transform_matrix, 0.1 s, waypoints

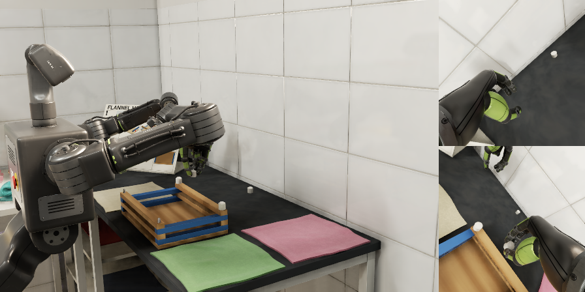R 469 42 131, 0 0 -100, 93 37 0, 10, tips 15 32 124, 24 56 125, 6 58 125, -10 43 56, -22 42 51. L 619 288 129, 0 0 -100, -99 14 0, 32, tips 15 -23 124, 23 -70 125, 6 -70 125, -10 -40 66, -21 -39 60. Base. Camera -204 -1356 549, 47 86 -21, 87 -49 -3
right matrix: -0.366 0.930 0.004 0.469 0.931 0.366 -0.002 0.042 -0.003 0.003 -1.000 0.131; gripper: 0.010; thumb: 0.015 0.032 0.124; index: 0.024 0.056 0.125; middle: 0.006 0.058 0.125; ring: -0.010 0.043 0.056; little: -0.022 0.042 0.051
left matrix: -0.142 -0.990 0.001 0.619 -0.990 0.142 -0.004 0.288 0.004 -0.002 -1.000 0.129; gripper: 0.032; thumb: 0.015 -0.023 0.124; index: 0.023 -0.070 0.125; middle: 0.006 -0.070 0.125; ring: -0.010 -0.040 0.066; little: -0.021 -0.039 0.060
base: 0.000 0.000 0.000

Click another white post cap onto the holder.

right matrix: -0.420 0.907 -0.005 0.404 0.907 0.420 -0.002 0.070 0.000 -0.005 -1.000 0.139; gripper: 0.000; thumb: 0.018 0.054 0.116; index: 0.021 0.044 0.121; middle: 0.005 0.046 0.119; ring: -0.010 0.044 0.056; little: -0.021 0.042 0.051
left matrix: -0.154 -0.988 -0.004 0.619 -0.988 0.154 -0.004 0.288 0.005 0.003 -1.000 0.129; gripper: 0.033
